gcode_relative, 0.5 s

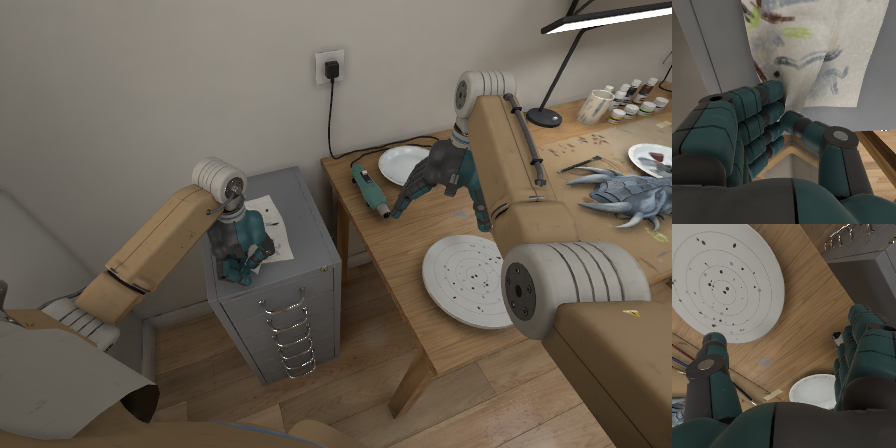R 639 25 164, 0 0 -100, 0 100 0, 156, tips 0 -96 181, 43 93 184, 14 93 184, -14 93 184, -43 93 184. L 404 415 27, -1 1 -100, 67 -75 -1, 0, tips 0 8 175, 43 -11 182, 14 -11 182, -14 -11 182, -43 -11 182. Camera 95 37 678, 60 27 -76, 42 -91 0

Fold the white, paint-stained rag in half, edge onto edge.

T1 G91 G1 X0.0 Y-0.1 Z0.0
T2 G91 G1 X10.9 Y2.0 Z40.0 A-0.3 B-0.2 C3.7 S0.0
T2 M100 (thumb) 0.0 -1.0 0.0
T2 M100 (index) 0.0 1.1 0.4
T2 M100 (middle) 0.0 1.1 0.4
T2 M100 (ring) 0.0 1.1 0.4
T2 M100 (little) 0.0 1.1 0.4
